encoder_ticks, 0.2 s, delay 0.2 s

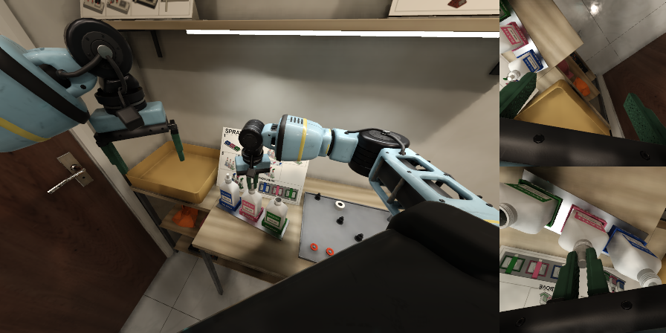R joints 93 37 -86 91 84 -89 66, 502 -199 189, -1 0 -100, 22 98 0, 11. L joints 109 16 -72 84 -84 111 -110, 467 61 405, 0 0 -100, 0 100 0, 110. Torso joints 504. Base. Camera 110 -32 639, 71 -28 -65, -37 -93 0
3101,2470,1064,3078,3004,1038,2799,11,3283,2236,1231,3002,1088,3308,792,110,504,0,0,2048

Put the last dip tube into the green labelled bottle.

3105,2468,1065,3078,3006,1033,2800,23,3283,2236,1231,3002,1088,3308,792,110,504,0,0,2048
